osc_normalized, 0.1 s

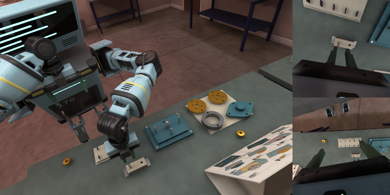R 299 6 298, 0 0 -100, 0 100 0, 110. L 564 83 101, 0 0 -100, 17 99 0, 26. Base. Camera 907 61 676, -68 30 -67, 53 83 -16

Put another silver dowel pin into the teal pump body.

[0.000, 0.000, 0.000, 0.000, 0.000, 0.000, -1.00, 0.002, -0.021, -0.052, 0.000, 0.000, 0.000, 0.53, 0.000, 0.000, 0.000]
